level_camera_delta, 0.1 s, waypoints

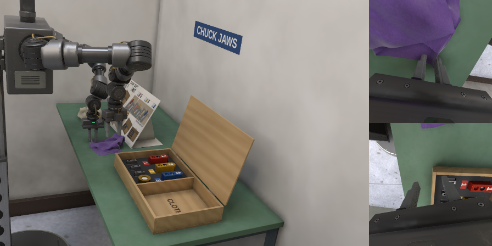R -251 710 1633, 0 100 1, 76 0 64, 50. L -401 867 1886, 1 100 0, -93 1 -38, 19. Base. Camera 880, 4 35 93, 99 -12 0

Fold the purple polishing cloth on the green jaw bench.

R501500500 L500501500500500500497 B500500500
